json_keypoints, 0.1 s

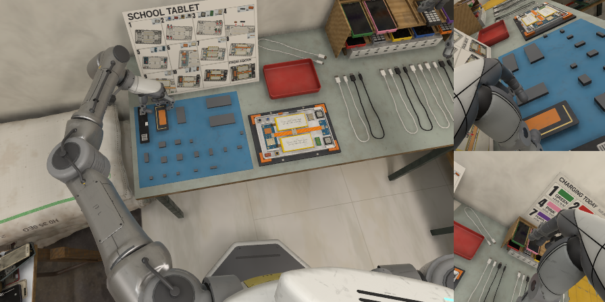R 593 -323 465, 0 0 -100, 100 0 0, 104, tips 9 -10 133, 25 112 135, 7 113 135, -11 113 131. L 676 348 40, -23 -7 -97, -14 99 -4, 28, tips 15 -20 122, 16 -82 124, 7 -47 80, -11 -44 72. Base. Camera 159 132 956, 36 -1 -93, -6 -100 -1
{"right": {"points": [593.1, -323.5, 585.3, 531.0, -323.4, 465.4, 654.7, -323.5, 465.1], "thumb": [8.8, -9.9, 133.1], "index": [24.9, 112.2, 134.9], "middle": [6.5, 112.7, 135.3], "ring": [-11.4, 113.1, 131.4]}, "left": {"points": [703.9, 356.4, 156.5, 672.7, 372.0, 39.2, 679.3, 324.3, 41.0], "thumb": [14.6, -19.8, 122.1], "index": [16.4, -81.8, 123.8], "middle": [6.8, -46.6, 80.0], "ring": [-10.8, -43.6, 71.5]}, "base": [0.0, 0.0, 0.000]}

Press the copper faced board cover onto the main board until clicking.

{"right": {"points": [592.8, -323.7, 585.4, 530.7, -323.5, 465.5, 654.4, -323.6, 465.3]}, "left": {"points": [705.3, 358.8, 154.4, 673.6, 375.9, 37.5, 679.0, 328.5, 38.8], "thumb": [14.5, -20.3, 122.0], "index": [16.6, -81.2, 123.8], "middle": [6.6, -46.9, 80.4], "ring": [-10.8, -43.8, 71.7]}, "base": [0.0, -0.1, 0.000]}
